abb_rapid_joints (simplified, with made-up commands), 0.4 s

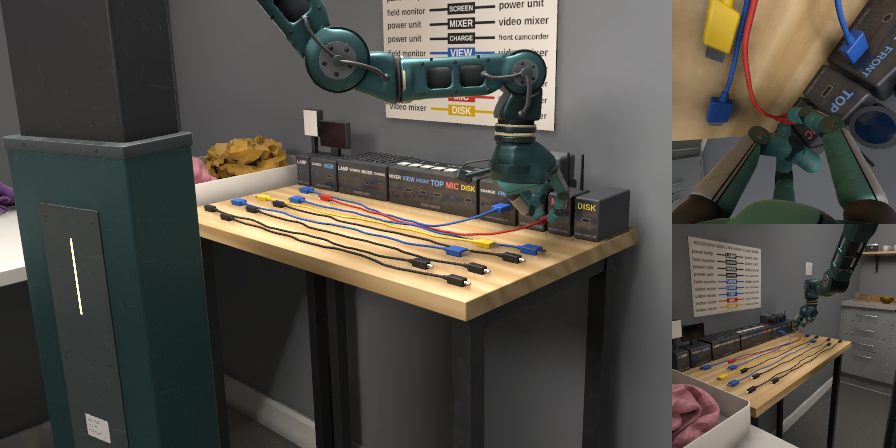R joints 55 29 62 -4 -95 -43, 411 -391 43, 55 -12 -82, 81 -17 57, 20, tips 0 29 105, 12 7 154, -11 6 154. Torso joints 773. Base. Camera -724 -786 355, 79 55 -26, 56 -83 -5
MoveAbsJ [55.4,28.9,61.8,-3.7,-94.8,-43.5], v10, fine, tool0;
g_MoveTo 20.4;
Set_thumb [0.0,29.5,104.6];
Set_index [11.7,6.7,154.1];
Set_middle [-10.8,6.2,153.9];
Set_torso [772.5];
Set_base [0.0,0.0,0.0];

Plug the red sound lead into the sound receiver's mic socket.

MoveAbsJ [55.0,29.5,60.4,-3.7,-94.1,-42.5], v20, fine, tool0;
g_MoveTo 5.2;
Set_thumb [0.0,29.4,104.7];
Set_index [-0.1,0.1,148.0];
Set_middle [-0.8,0.3,148.5];
